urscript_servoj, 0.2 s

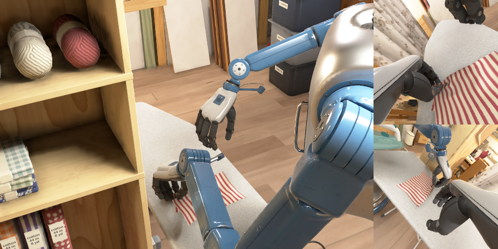R joints 11 75 -38 108 97 -44 -53, 534 -420 1002, -1 0 -100, 44 90 0, 60, tips 21 26 176, 30 107 178, 5 107 178, -18 107 173, -39 110 155. L joints 23 4 -57 88 2 -62 30, 624 -192 898, 4 -3 -100, -86 51 -5, 0, tips 22 -60 173, 30 -80 177, 6 -82 176, -17 -79 172, -39 -82 155. Torso joints 642. Camera 84 985 2028, 32 -78 -54, -93 -36 -5
servoj([0.1983, 1.3099, -0.6633, 1.8828, 1.6939, -0.7607, -0.9180]) # right
rq_move(143) # right
set_thumb([0.021, 0.026, 0.176]) # right
set_index([0.030, 0.107, 0.178]) # right
set_middle([0.005, 0.107, 0.178]) # right
set_ring([-0.018, 0.107, 0.173]) # right
set_little([-0.039, 0.110, 0.155]) # right
servoj([0.3957, 0.0701, -0.9913, 1.5441, 0.0436, -1.0763, 0.5224]) # left
rq_move(255) # left
set_thumb([0.022, -0.060, 0.173]) # left
set_index([0.030, -0.080, 0.177]) # left
set_middle([0.006, -0.082, 0.176]) # left
set_ring([-0.017, -0.079, 0.172]) # left
set_little([-0.039, -0.082, 0.155]) # left
set_torso([0.642])

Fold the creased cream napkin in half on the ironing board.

servoj([0.1991, 1.3091, -0.6633, 1.8816, 1.6942, -0.7621, -0.9184]) # right
set_index([0.030, 0.106, 0.178]) # right
servoj([0.3952, 0.0698, -0.9924, 1.5382, 0.0419, -1.0723, 0.5226]) # left
set_thumb([0.023, -0.066, 0.171]) # left
set_index([0.030, -0.076, 0.175]) # left
set_middle([0.006, -0.080, 0.176]) # left
set_little([-0.039, -0.081, 0.155]) # left
